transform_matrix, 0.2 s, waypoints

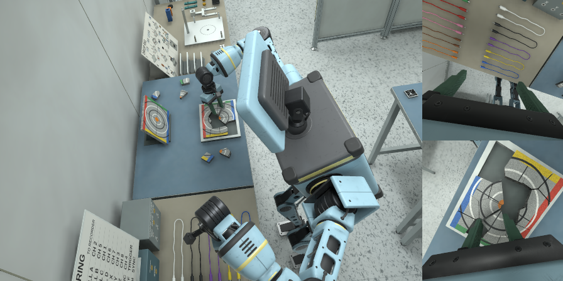R 312 -490 911, -14 20 -97, 81 59 1, 44. L 418 271 1172, -1 0 -100, 0 -100 0, 110. Base. Camera 372 616 2158, 1 -59 -80, -97 19 -15
right matrix: -0.575 0.806 -0.137 0.312 0.782 0.592 0.196 -0.490 0.239 0.005 -0.971 0.911; gripper: 0.044
left matrix: 1.000 0.000 -0.007 0.418 0.000 -1.000 0.000 0.271 -0.007 0.000 -1.000 1.172; gripper: 0.110
base: 0.000 0.000 0.000

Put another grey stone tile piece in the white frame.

right matrix: -0.575 0.806 -0.136 0.312 0.782 0.591 0.196 -0.490 0.238 0.006 -0.971 0.906; gripper: 0.034
left matrix: 1.000 0.000 -0.006 0.418 0.000 -1.000 0.000 0.271 -0.006 0.000 -1.000 1.172
